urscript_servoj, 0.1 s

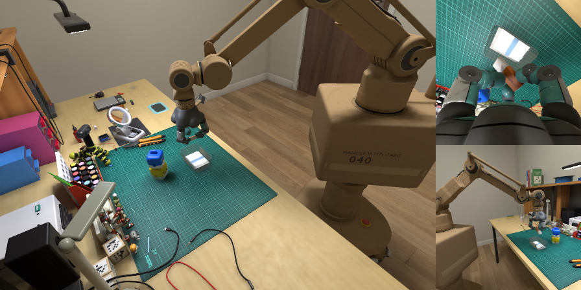R joints 70 56 124 -2 89 -116, 254 -648 872, -3 -3 -100, 70 71 -4, 23, tips 0 -17 105, 21 12 110, -21 12 110. Torso joints 80. Camera 881 -394 1327, -77 -20 -60, -19 98 -7
servoj([1.2256, 0.9823, 2.1638, -0.0374, 1.5541, -2.0185])
rq_move(211)
set_thumb([0.000, -0.017, 0.105])
set_index([0.021, 0.012, 0.110])
set_middle([-0.021, 0.012, 0.110])
set_torso([0.080])

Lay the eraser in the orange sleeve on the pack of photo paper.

servoj([1.2575, 1.0236, 2.2128, 0.0093, 1.5742, -2.0332])
rq_move(240)
set_index([0.012, 0.006, 0.101])
set_middle([-0.012, 0.006, 0.101])
